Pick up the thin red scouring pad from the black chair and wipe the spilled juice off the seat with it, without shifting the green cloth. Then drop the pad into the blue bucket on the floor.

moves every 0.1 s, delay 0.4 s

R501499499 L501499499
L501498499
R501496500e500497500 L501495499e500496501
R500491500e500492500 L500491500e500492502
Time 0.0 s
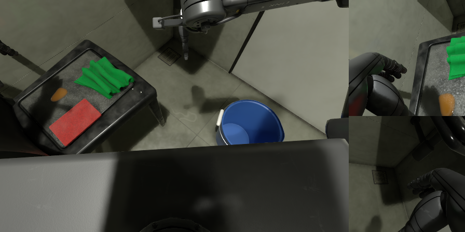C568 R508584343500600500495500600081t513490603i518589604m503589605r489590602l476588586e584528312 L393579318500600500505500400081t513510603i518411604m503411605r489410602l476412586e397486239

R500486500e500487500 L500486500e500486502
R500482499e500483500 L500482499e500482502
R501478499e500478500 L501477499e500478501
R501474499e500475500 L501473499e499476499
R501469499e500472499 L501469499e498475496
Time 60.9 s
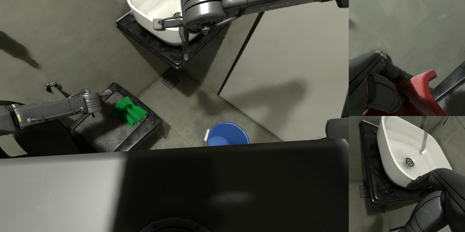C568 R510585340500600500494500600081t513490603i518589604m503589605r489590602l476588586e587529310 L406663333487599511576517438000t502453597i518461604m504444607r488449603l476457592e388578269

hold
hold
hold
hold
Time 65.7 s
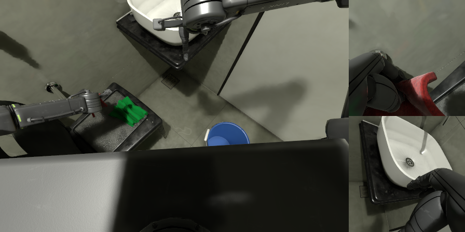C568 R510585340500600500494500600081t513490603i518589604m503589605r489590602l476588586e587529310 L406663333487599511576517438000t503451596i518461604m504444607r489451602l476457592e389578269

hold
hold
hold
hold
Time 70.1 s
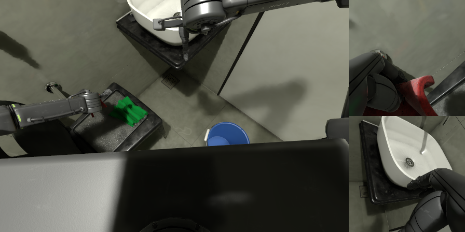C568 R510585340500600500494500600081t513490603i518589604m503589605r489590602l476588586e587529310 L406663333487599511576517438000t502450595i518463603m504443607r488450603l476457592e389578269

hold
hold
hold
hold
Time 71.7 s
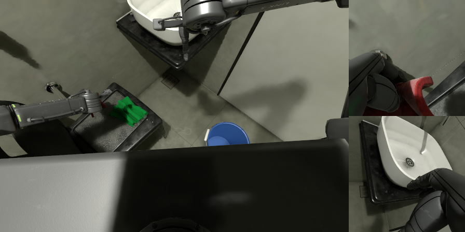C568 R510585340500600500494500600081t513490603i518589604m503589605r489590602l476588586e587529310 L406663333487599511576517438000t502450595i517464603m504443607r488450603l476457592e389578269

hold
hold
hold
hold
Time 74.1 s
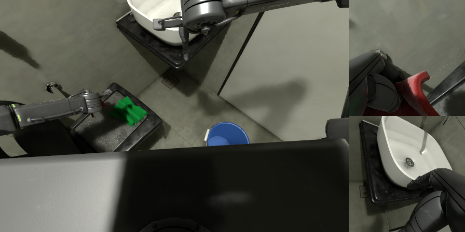C568 R510585340500600500494500600081t513490603i518589604m503589605r489590602l476588586e587529310 L406663333487599511576517438000t501450595i517464603m504444607r488449603l476457592e389578269

R544490500502500500500e535476470 L539471509503517499500
R552488501503500500500e543480463 L547466509504520499500
R557486502503500500500e547493459 L552464509504522499500
R558486502503500501500e548505457 L557465506504523499500
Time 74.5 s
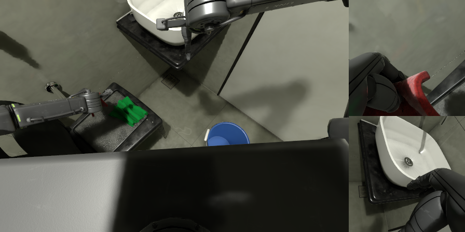C568 R514585340500600501494499600081t513490603i518589604m503589605r489590602l476588586e592525306 L409661334488598513573518434000t501450595i517464603m504444607r488449603l476457592e388577270

R558486502503500500500 L560466503504524499500
R558485502503501500500 L561468500505524499500
R558485502503501500500 L561470499505524499500e508498514
R558485502503500500500 L562472498505523498500e511499517
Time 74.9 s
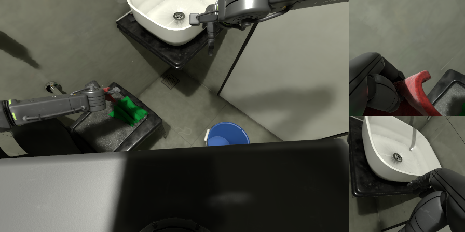C568 R532580341500600504493496600081t513490603i518589604m503589605r489590602l476588586e607522293 L425650338493598519555520419000t501449595i517465602m505443607r488449603l476457592e388574272

R558485501503500500500 L563473497504523498500e513498520
R558486501503500499500 L563474494504523499500e515499521
R557487500503501499500 L563475491504524499500e516499521
R553489500503500499500 L562476489504524498500e519500521
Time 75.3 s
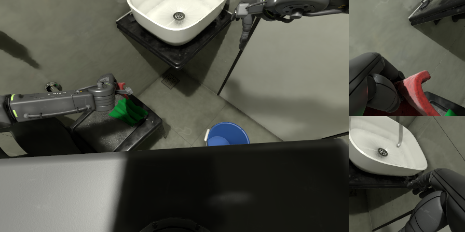C568 R551575342499600508494492600081t513490603i518589604m503589605r489590602l476588586e621529276 L446639339500597526531524408000t501449595i517465602m505444607r488449603l476457592e390573277

R547489501503500500500 L562478488504524498500e520501521
R536491501 L563480487504524498500e524501523
R526493501 L564482486505524498500e527502524
R514496501 L564484485505523499500e530501525
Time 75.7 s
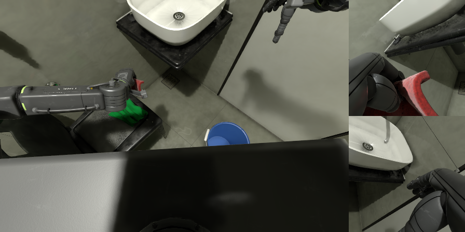C568 R571571343499599512494488599081t513490603i518589604m503589605r489590602l476588586e629539261 L468630337509595529504529404000t501449595i517465602m505444607r488449603l476457592e395573284

R506497500 L563484485504523499500e532499525
L564485484504524499500e535499524
L564486483504524498500e536498523
L564488483504524498500e539497522
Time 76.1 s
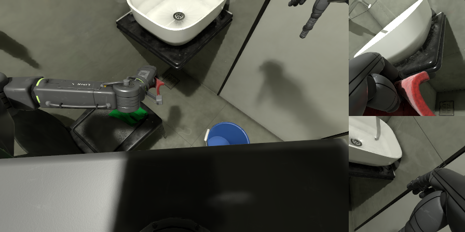C568 R583568344498599514494486599081t513490603i518589604m503589605r489590602l476588586e630544255 L491623333519594530478534408000t501449595i517465602m505444607r488449603l476457592e404574293

L564490482504523498500e541496521
R499499499501500500500 L564491481504523498500
L564491480504524498500
L564491480504524498500e547493515
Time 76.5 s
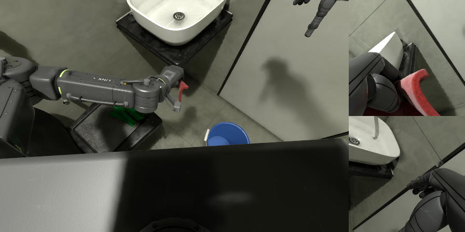C568 R584568344499599514494486599081t513490603i518589604m503589605r489590602l476588586e630544255 L513618328527592528454538420000t501449594i517465602m505444607r488449603l476457592e417573301

L564491481504524498500e549491513
L564491481505523498500e551488511
L564489481505523498500t515485492e552484509
L564489481504523498500e554486505
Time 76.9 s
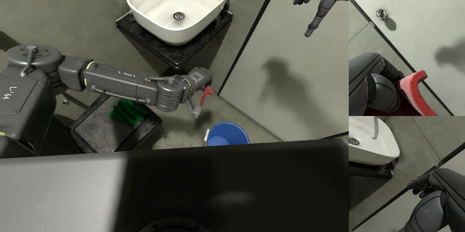C568 R584568344499599514494486599081t513490603i518589604m503589605r489590602l476588586e630544255 L536615321536590523434542437000t501449594i517465602m505444607r488449603l476457592e433572307

L563489481504523499500e553494499
L560491482504522499500e551501494
L555492484503519498500e548503491
L546493486502512498500e541504490
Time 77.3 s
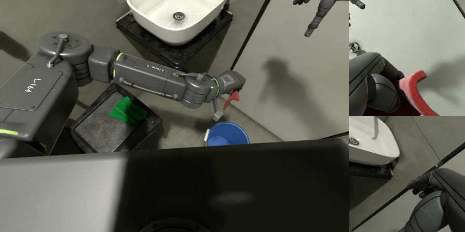C568 R584568344499599514494486599081t513490603i518589604m503589605r489590602l476588586e630544255 L559612315543589517420546461000t501449594i517465602m504444607r488448604l476457592e451567310

L535494489e532506490
L520495493e519506493
L508497497e509505496
R498499499 Le503503498
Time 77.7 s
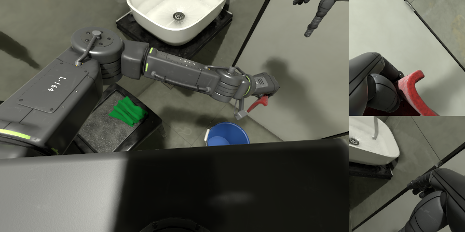C568 R584568344499599514494486599081t513490603i518589604m503589605r489590602l476588586e630544255 L579610308547588509414547483000t501449594i517465602m505444607r488448603l476457592e467566308

hold
hold
hold
hold
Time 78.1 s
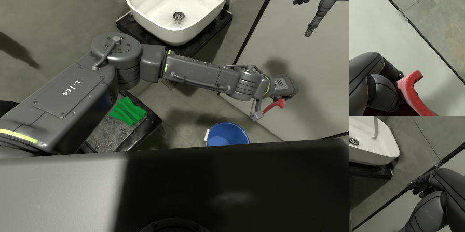C568 R584568344499599514494486599081t513490603i518589604m503589605r489590602l476588586e629544255 L586608306547588508413548486000t501449594i517465602m505444607r488448603l476457592e472568306

hold
R498498498 L498499500
hold
hold
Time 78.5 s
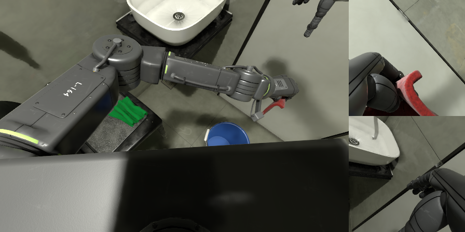C568 R584568344499599514494486599081t513490603i518589604m503589605r489590602l476588586e630544255 L587609306548588508414548486000t501449594i517465602m505444607r488448603l476457592e472568306

R499499498
hold
hold
hold
